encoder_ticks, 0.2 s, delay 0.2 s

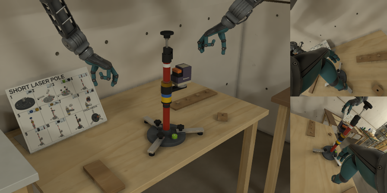R joints -26 96 -76 122 -100 -34 129, 29 -356 294, 0 0 -100, 62 78 0, 57, tips 15 11 124, 24 82 125, 7 83 125, -10 40 66. L joints 44 48 -83 122 87 -77 -85, 225 109 383, 0 0 -100, 89 45 0, 80, tips 15 1 124, 24 -94 125, 7 -94 125, -10 -41 66. Torso joints 636. Base. Camera 1109 -988 805, -71 56 -42, 63 78 -2
1748,3141,1186,3436,906,1665,3516,57,15,11,124,24,82,125,7,83,125,-10,40,66,2552,2598,1104,3437,3041,1167,1076,80,15,1,124,24,-94,125,7,-94,125,-10,-41,66,636,0,0,2048

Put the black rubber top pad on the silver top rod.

done
